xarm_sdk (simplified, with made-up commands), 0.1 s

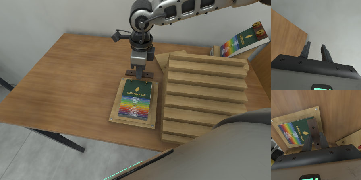R 410 -173 90, 0 0 -100, 85 -53 0, 25. L 568 278 194, 96 -15 -23, 23 -4 97, 36. Base. Head -23 55. Camera 106 -28 449, 53 -22 -82, -39 -92 0
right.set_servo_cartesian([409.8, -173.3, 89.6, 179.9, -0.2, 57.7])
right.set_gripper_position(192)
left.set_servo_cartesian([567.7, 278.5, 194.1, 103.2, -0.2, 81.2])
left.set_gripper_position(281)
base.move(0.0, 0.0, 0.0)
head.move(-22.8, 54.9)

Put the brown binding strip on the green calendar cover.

right.set_servo_cartesian([402.6, -168.2, 83.6, 180.1, -0.2, 57.6])
right.set_gripper_position(1)
left.set_servo_cartesian([567.7, 278.4, 194.2, 103.2, -0.2, 81.2])
base.move(-0.1, 0.0, 0.0)
